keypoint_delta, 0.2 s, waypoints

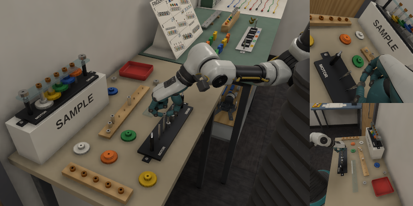R 30 529 648, -2 100 0, -100 -2 -7, 3, tips 18 34 106, 19 58 108, 6 45 64, -10 41 58, -21 41 52. Base. Camera 608, 0 59 81, 100 0 0

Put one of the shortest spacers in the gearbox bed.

R500502500495500501504501501t501503499i500496498m500500500r500499500l500500500 B500500500
